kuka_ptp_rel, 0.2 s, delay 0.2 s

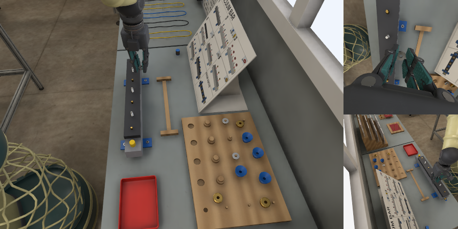R joints 145 7 22 104 -25 -47 -20, 721 -88 135, 1 0 -100, 78 -62 1, 20. Torso joints 530. Camera 485 -692 668, 31 52 -80, 84 -54 -3

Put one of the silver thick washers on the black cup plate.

PTP_REL {A1 -0.64, A2 -1.11, A3 0.30, A4 0.36, A5 0.18, A6 1.28, A7 0.86}
GRIP(0.0)
